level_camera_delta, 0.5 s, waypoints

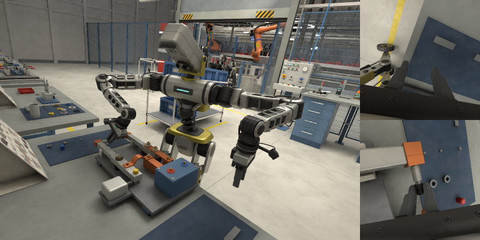R -339 517 996, -52 84 16, -62 -50 61, 15. L 256 421 594, 0 100 0, -58 0 -82, 45. Base. Camera 588, 3 34 94, 99 -10 0

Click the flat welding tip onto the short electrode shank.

R491500490499500500485 L500500500500500500500
